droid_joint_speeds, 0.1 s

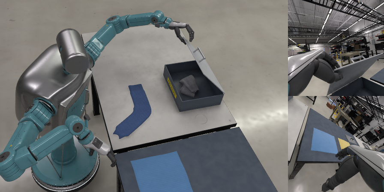R joints 151 73 -106 133 -95 83 -120, 466 -285 154, 0 0 -100, 100 -1 0, 93, tips 15 -7 124, 22 101 125, 4 101 125. L joints -24 85 66 96 94 -35 30, 589 515 268, 68 -41 -61, -73 -40 -55, 16, tips 15 -31 125, 21 -62 125, 4 -62 125. Torso joints 154. Base. Camera 835 -911 1379, -21 63 -75, 92 38 6

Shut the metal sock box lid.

[-0.03, 0.01, -0.02, 0.01, -0.03, -0.02, 0.01, 0.03, 0.000, 0.000, 0.000, 0.000, 0.000, 0.000, 0.000, 0.000, 0.000, -0.67, -0.15, 0.51, 0.18, 0.27, 0.10, -0.45, 0.85, 0.000, 0.000, 0.000, 0.000, 0.000, 0.000, 0.000, 0.000, 0.000, 0.009, 0.000, 0.000, 0.00]
